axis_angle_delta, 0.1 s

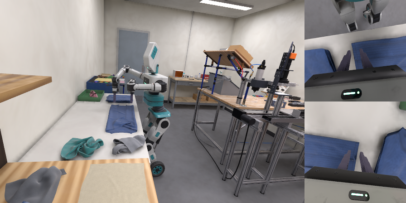R 465 -178 886, 0 0 -100, -18 -98 0, 36. L 266 -141 886, 0 0 -100, 17 98 0, 36. Base. Camera 684 1626 1455, -35 -89 -29, -94 34 9

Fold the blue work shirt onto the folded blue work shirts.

right position: 0.0 0.0 -0.6
left position: 0.0 0.0 -0.6
base: 0.0 0.0 0.0
